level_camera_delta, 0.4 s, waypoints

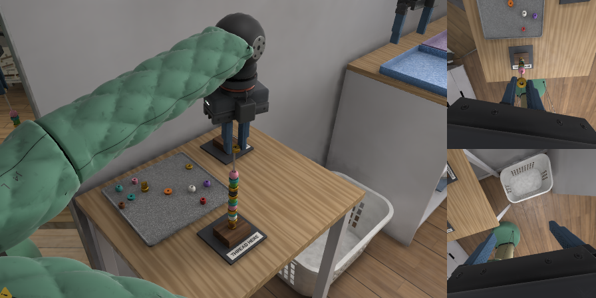R 481 349 972, 0 100 0, 80 0 60, 110. L 26 441 606, 0 100 0, 91 0 42, 20. Base. Camera 712, 1 60 80, 100 -1 0

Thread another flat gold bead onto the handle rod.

R500500500 L500506501500500500497 B500500500
